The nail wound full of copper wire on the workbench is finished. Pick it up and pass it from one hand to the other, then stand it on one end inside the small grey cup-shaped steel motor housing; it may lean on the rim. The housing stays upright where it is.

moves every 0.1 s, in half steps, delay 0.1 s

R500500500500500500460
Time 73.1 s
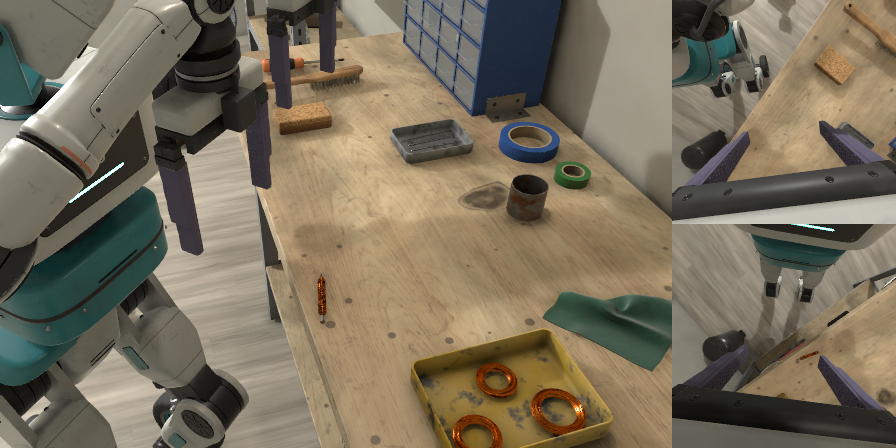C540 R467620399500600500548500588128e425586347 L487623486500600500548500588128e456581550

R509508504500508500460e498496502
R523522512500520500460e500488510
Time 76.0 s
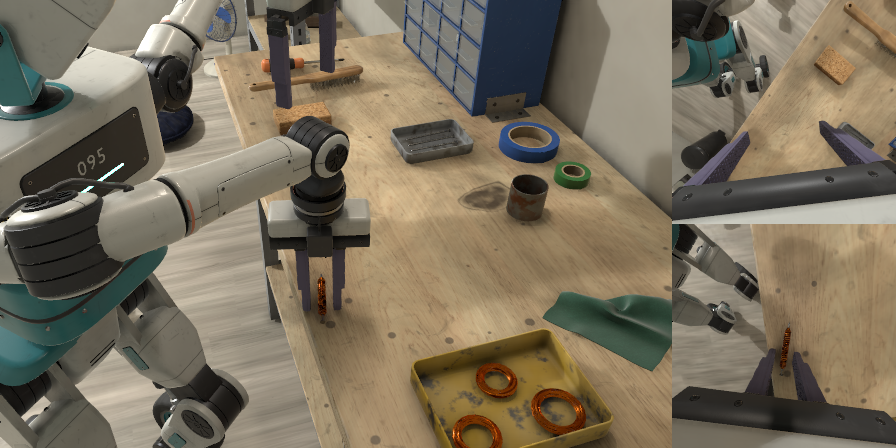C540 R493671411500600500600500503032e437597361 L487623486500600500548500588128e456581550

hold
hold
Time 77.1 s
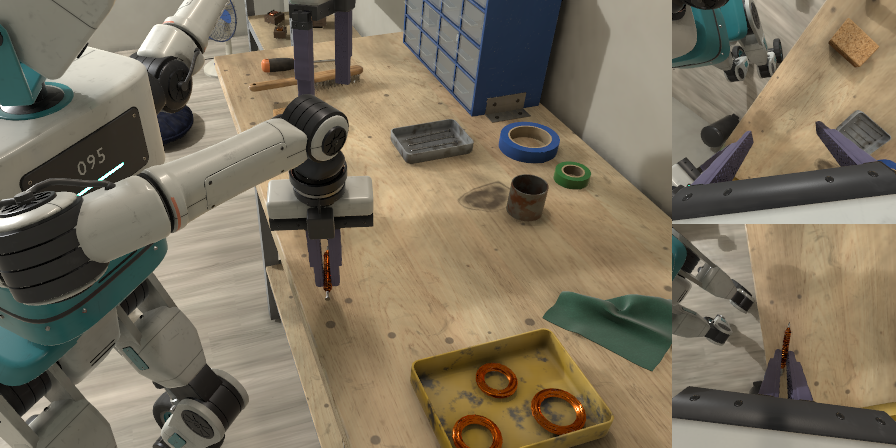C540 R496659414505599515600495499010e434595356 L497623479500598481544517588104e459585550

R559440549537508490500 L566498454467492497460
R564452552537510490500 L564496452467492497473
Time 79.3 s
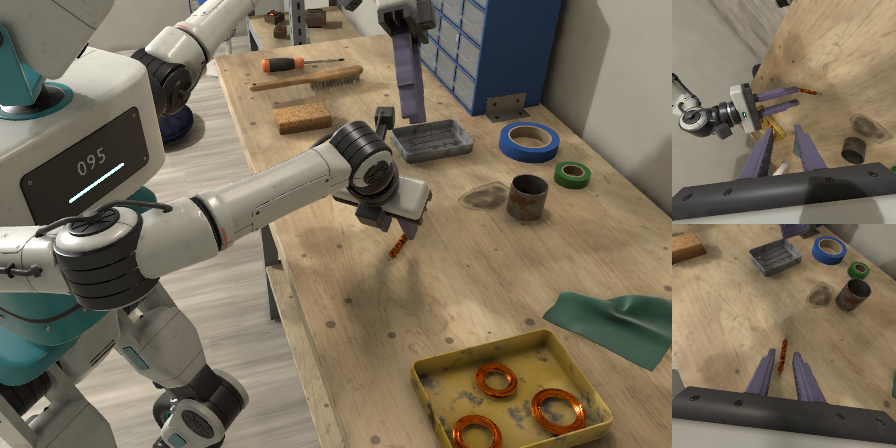C540 R523663441526584548588500453032e442609369 L528621456509573432534562571038e469594549

R500524500
R500516500
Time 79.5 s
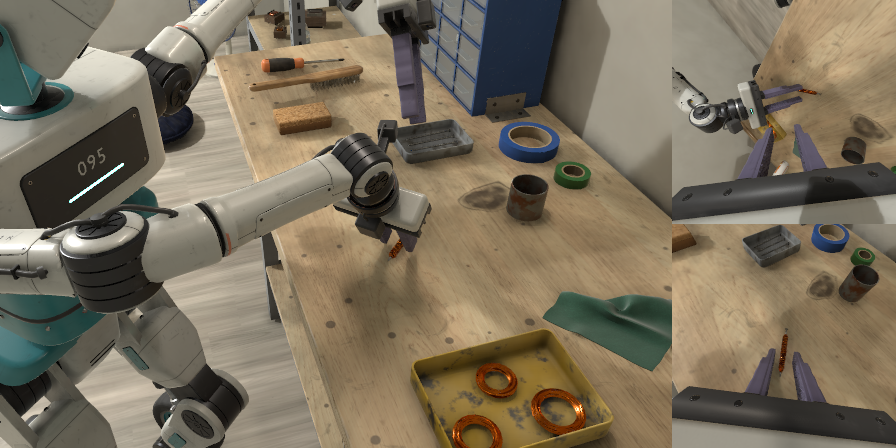C540 R523668441525585546587500451032e443611369 L528621456509573432534562571038e469594549

hold
R500502500
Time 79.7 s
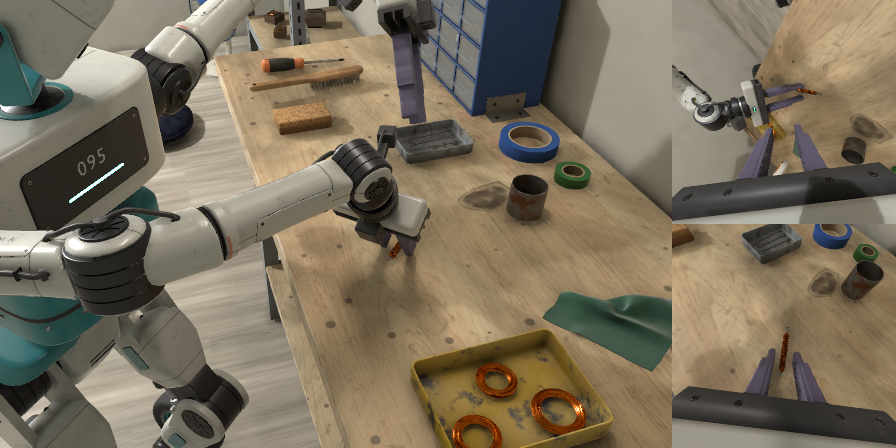C540 R523669441525585546587500451032e443611369 L528621456509573432534562571038e469594549

R500500500500500500468
hold
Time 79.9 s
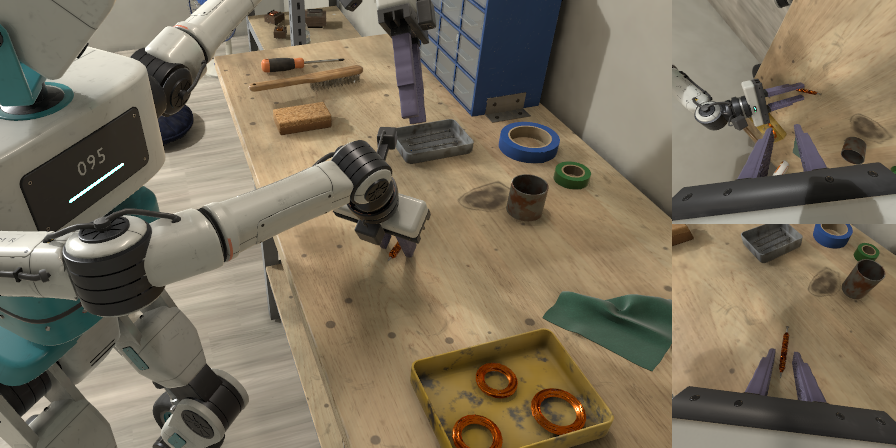C540 R523670441525585546587500451032e443611369 L528621456509573432534562571038e469595549

hold
hold
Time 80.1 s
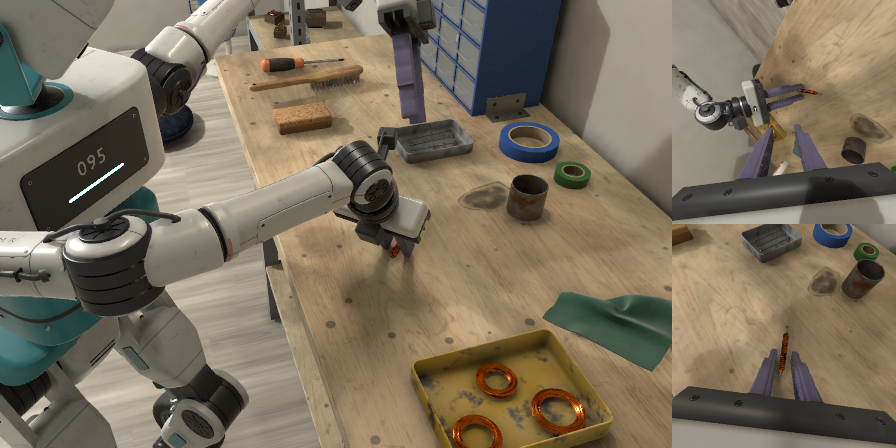C540 R523670441525585546587500451011e443611369 L528621456509573432534562571038e469595549

hold
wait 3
R500488502504500497500 L502498502498500500500
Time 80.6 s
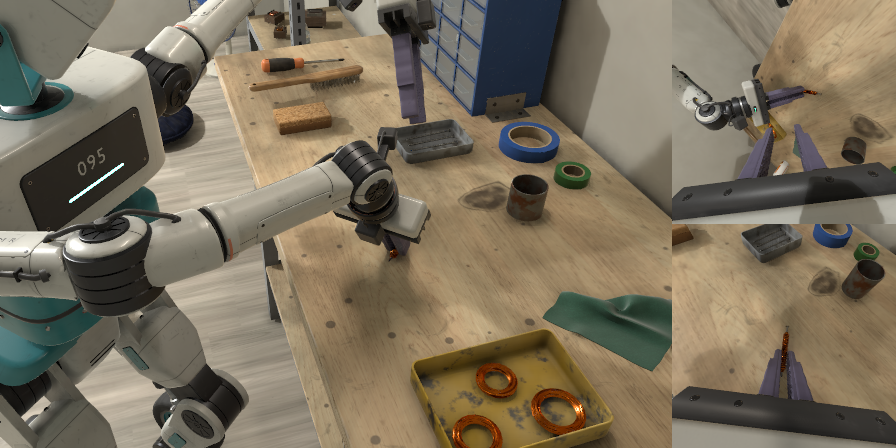C540 R523670441525585546587500451011e443611369 L528621456509573432534562571038e469595549

R500474502509498494500 L505498503496500501500
R503458504516496491500 L509498504494500501500
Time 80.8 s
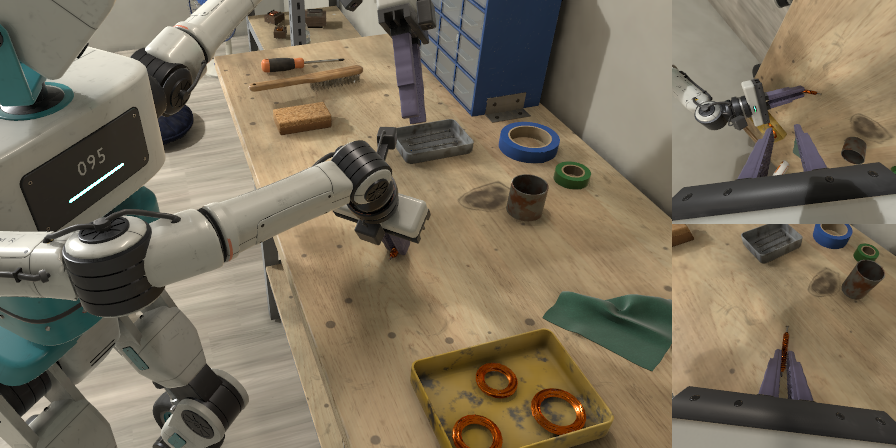C540 R523669441526585547587500451011e443611369 L528621456508573432534562571038e469595549

R505448505525496485500 L511496506494500499500
R507442507529496482500 L511496506494500499500
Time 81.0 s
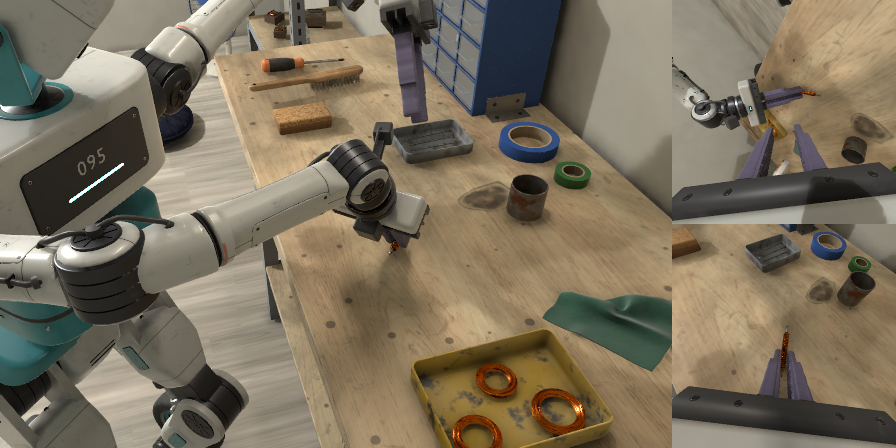C540 R524665442528581551588499453011e442611365 L529621456508571430534564569038e469596550

R507440505529494482500 L509496506494500501500
R509440506529492484500 L512496508494500501500
